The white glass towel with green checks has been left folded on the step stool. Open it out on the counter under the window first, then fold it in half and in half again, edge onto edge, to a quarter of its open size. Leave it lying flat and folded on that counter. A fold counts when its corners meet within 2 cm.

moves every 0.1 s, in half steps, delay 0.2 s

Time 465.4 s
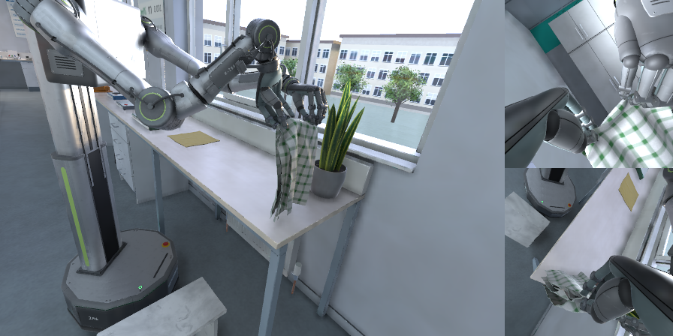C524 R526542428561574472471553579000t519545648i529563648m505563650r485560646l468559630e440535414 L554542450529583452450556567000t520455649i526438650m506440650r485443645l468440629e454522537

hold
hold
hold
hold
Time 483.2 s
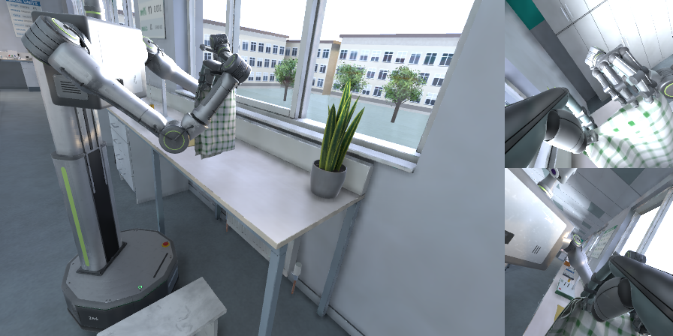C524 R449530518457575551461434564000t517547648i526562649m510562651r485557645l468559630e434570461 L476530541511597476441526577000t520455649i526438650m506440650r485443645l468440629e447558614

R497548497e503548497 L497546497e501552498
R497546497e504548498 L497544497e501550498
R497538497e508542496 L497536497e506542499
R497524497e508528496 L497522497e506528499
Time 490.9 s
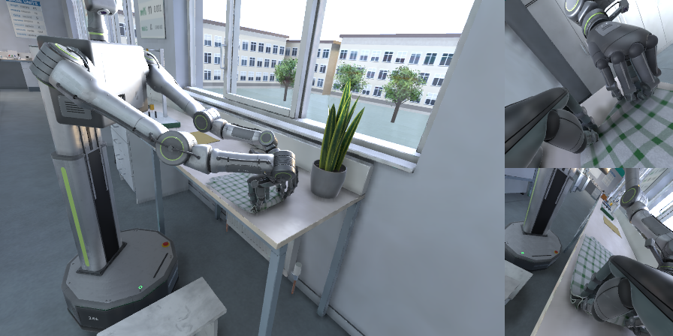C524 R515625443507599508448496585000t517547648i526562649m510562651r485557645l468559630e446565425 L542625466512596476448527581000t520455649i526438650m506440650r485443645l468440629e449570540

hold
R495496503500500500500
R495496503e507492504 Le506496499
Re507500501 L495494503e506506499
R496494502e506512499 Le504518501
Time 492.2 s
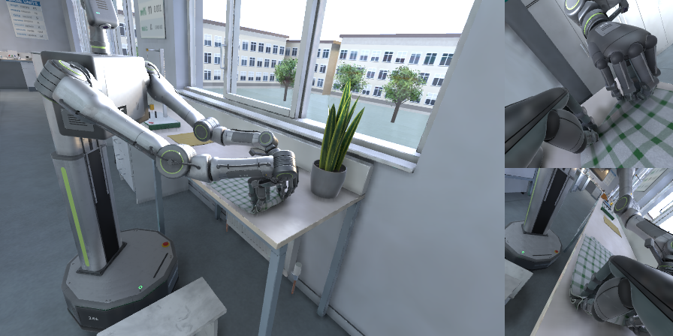C524 R515624443507599508448497585000t517547648i526562649m510562651r485557645l468559630e447575423 L542624466512596476448527581000t520455649i526438650m506440650r485443645l468440629e449582541

R495498503
hold
hold
hold
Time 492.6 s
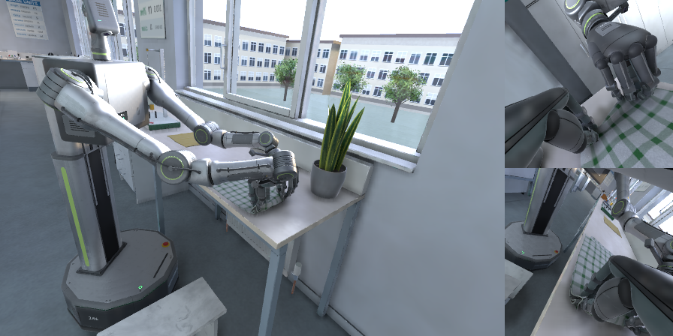C524 R515624443507599508448497585000t517547648i526562649m510562651r485557645l468559630e447580422 L542624466512596476448527581000t520455649i526438650m506440650r485443645l468440629e449587541

hold
R503498497497500497500 L503498497497500497500
R509498489494500495500 L508498491492500494500
R517496480489500491500 L518496481488500490500
R523496472485500487500 L525498474483500486500
R528496469482500485500 L528496469480500483500
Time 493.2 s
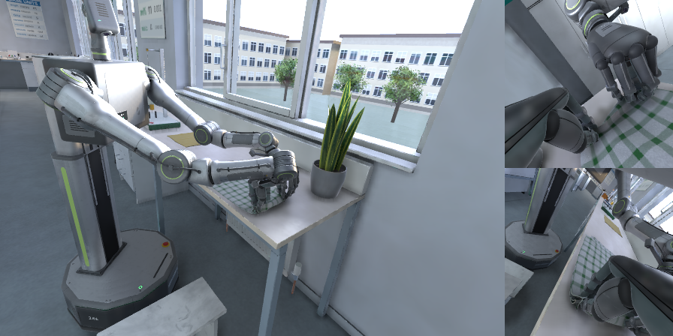C524 R516625442508599507448498585000t517547648i526562649m510562651r485557645l468559630e447579422 L543624465513596474448529580000t520455649i526438650m506440650r485443645l468440629e449587540

R530496468482500485500 L528496469479500485500
R525494474483500489500 L522496477482500487500
R518494481488500490500 L517494486488498490500
R508496491 L507496495492498494500
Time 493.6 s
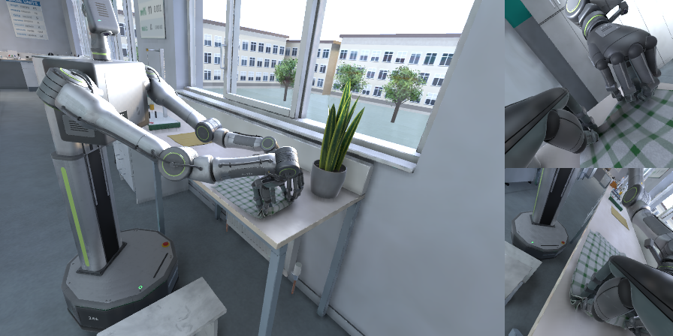C524 R521625436516599498448510585000t517547648i526562649m510562651r485557645l468559630e449576422 L548624459521591464451541577000t520454649i526438650m506440650r485443645l468440629e452581539

hold
hold
hold
hold
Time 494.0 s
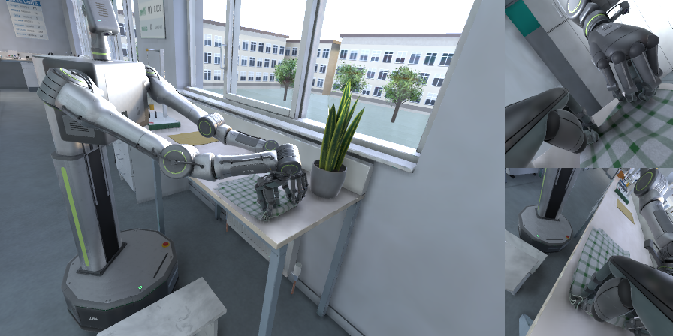C524 R524624433520598493449517584000t517547648i526562649m510562651r485557645l468559630e449575422 L552624456525588459453548574000t520454649i526438650m506440650r485443645l468440629e454575537

R496496502t505535483i498482492m496486493r499503501l499503500 L491494505t503462482i497522490m499510494r499497501l499497501
Rt503512494i499500498m495501497r500510500l497515501 L491492505t500486493i499502498m498494498r500491500l498490502
R496494502t501484500i499521501m496518499r499528501l498525501 L491490505t499514499i499480500m499480500r499471501l498475502
R496492502t501473501i500526500m498523499r499530500l501528500 L491488505t499526500i499475500m501477500r499470500l499473500
R497492503t501467502i499526499m498521499r500522500l502519499 L491488505t499532501i499476499m501482499r500478499l501479499
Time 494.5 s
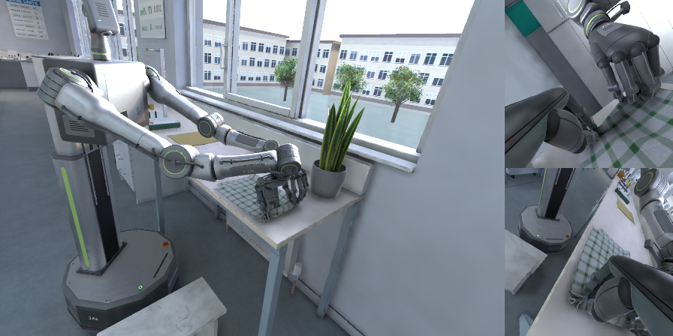C524 R524624433520598493449517584000t517549647i526565649m507565651r485563645l466568631e449575422 L552624456525588459453548574000t519453647i526435650m504436649r485437645l466434631e454575537

R497492503t500482500i499513499m499515498r501510499l502510499 L491490505t499517500i500486498m500486499r501490499l501488498
Rt500495500i499504500m499507499l500505499 L492490504i500495499l502495499
R496494502m500503500 L492490504
R497494500t500502500 L492488504t500499500m500499500
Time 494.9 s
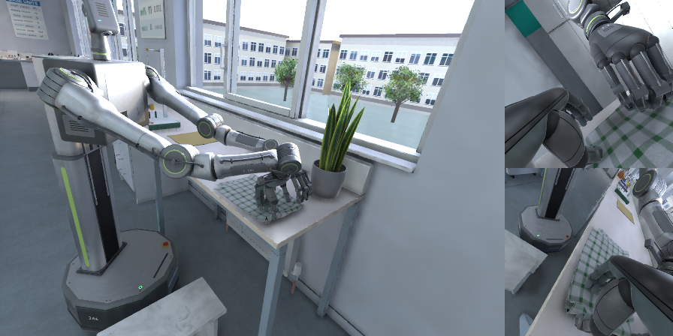C524 R525623433520598493449517584054t518519648i525592649m505589649r485591645l467592631e449575422 L552623456525588459453548574052t518480647i525410649m505412649r485410645l466408630e454576538

R497492500i500499500 L491488505
L491488505t500499501
R496492502 L492490504
L492488504
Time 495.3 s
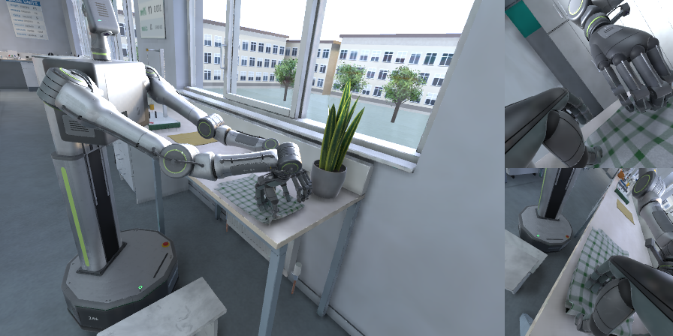C524 R525623433520598493449517584052t518521648i525591649m505591649r485591645l467594630e449574422 L552622456525588459453548574053t518479647i525409649m505409649r485409645l468407630e454577538

R496494502
R496494502 L492490504
R497492503 L492490504
L493488505
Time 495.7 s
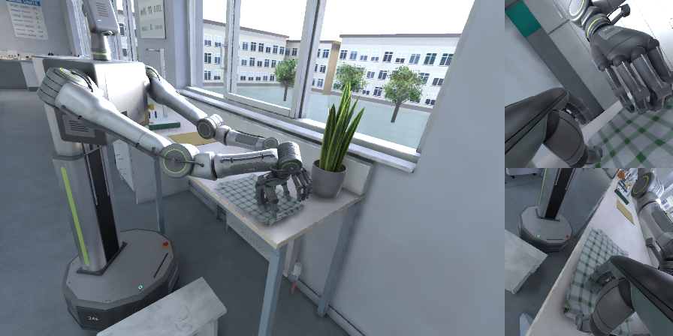C524 R525622433520598493449517584052t518521648i525591649m505591649r485591645l467594630e449574421 L552621456525588459453548574052t518479648i525409649m505409649r485409645l468407630e453578538

R497492503 L493488505
R496486502 L493482505
R496476502 L492474504
R495464503 L491464505
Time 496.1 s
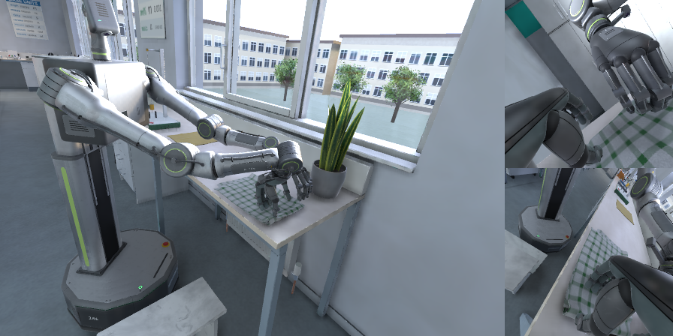C524 R525621433520598493449517584052t518521648i525591649m505591649r485591645l467594630e450573421 L552620456525588459453548574052t518479648i525409649m505409649r485409645l468407630e453578538

R492456506 L489456507
R491452508 L489452509
R491454508 L489452509
R494468508 L491466508
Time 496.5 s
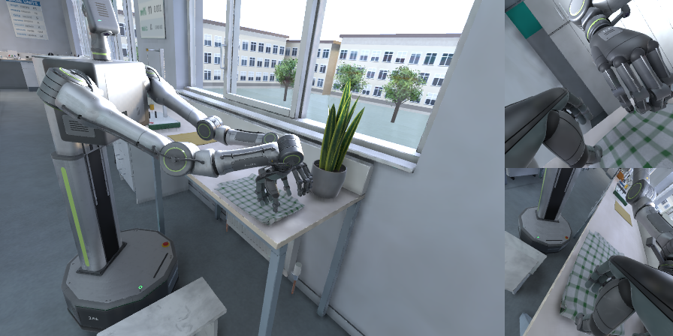C524 R525616433520598493449517584052t518521648i525591649m505591649r485591645l467594630e450572421 L551614457525588459453548574052t518479648i525409649m505409649r485409645l468407630e453579539

hold
hold
hold
hold
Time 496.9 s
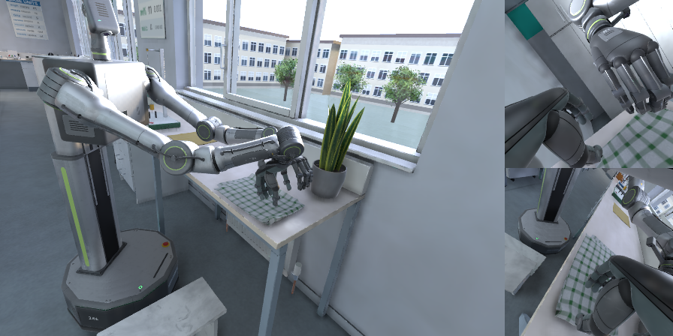C524 R524611434520598493449517584052t518521648i525591649m505591649r485591645l467594630e450571420 L550609458525588459453548574052t518479648i525409649m505409649r485409645l468407630e452581540

hold
hold
L495496506
R496496505 L495496506
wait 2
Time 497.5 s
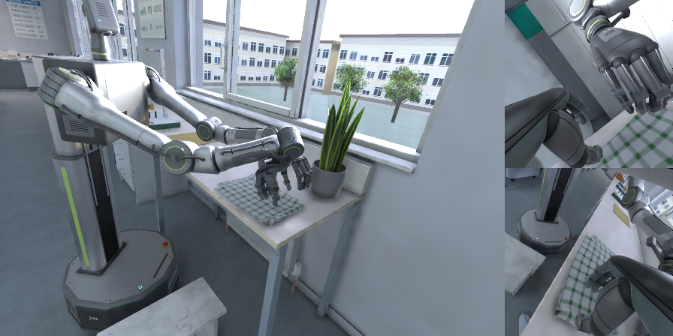C524 R524611434520598493449517584052t518521648i525591649m505591649r485591645l467594630e450571420 L550609458525588459453548574052t518479648i525409649m505409649r485409645l468407630e452581540

L495496503
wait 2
R497494503 L495492503
R497482503e506476505 L495480503e506476499
R497462503e506458505 L496462502e506458499
R495444503e506444505 L496444502e507442498
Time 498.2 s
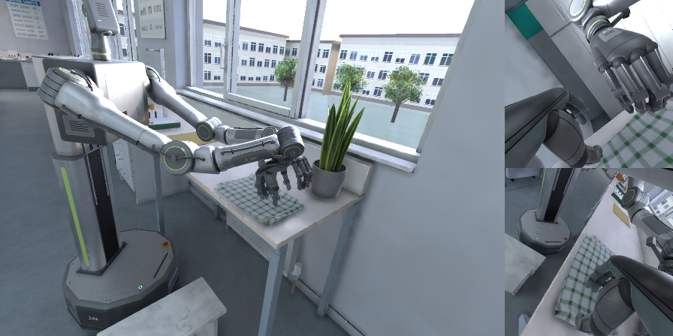C524 R524611434520598493449517584052t518521648i525591649m505591649r485591645l467594630e450571421 L550609458525588459453548574052t518479648i525409649m505409649r485409645l468407630e452582540

R495434503e507436504 L495434503e508436499
R495440503e506438505 L495440503e506438499
R496446502e506438505 L495446503e506440499
R496458502e505442507 L496456502e506440499
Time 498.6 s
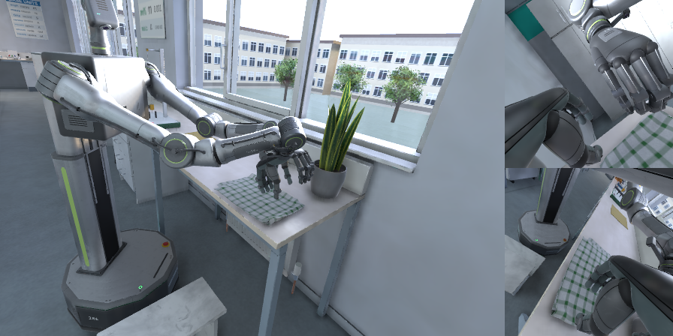C524 R524603434520598493449517584052t518521648i525591649m505591649r485591645l467594630e451565421 L550601458525588459453548574052t518479648i525409649m505409649r485409645l468407630e452575540

R496470502e503452505 L496468502e504448498
hold
hold
R497498503
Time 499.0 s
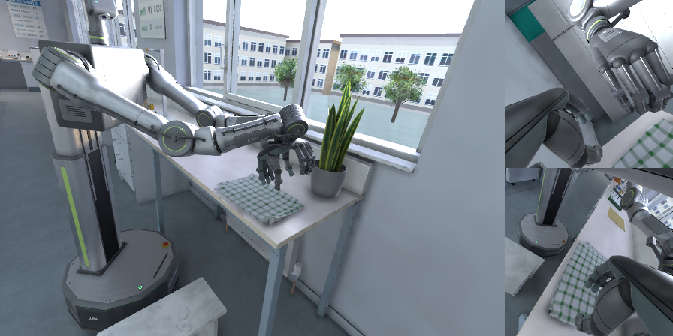C524 R524595434520598493449517584052t518521648i525591649m505591649r485591645l467594630e450556421 L550593458525588459453548574052t518479648i525409649m505409649r485409645l468407630e452567540

hold
hold
R495496503500502500500i500499500l500499500 L493496505t500499500
R491498508500506500500t499503500i500496500m500496500r500496500l500496500 L487498513501502498500t500496500i500504500m500503500r500504500l500504500
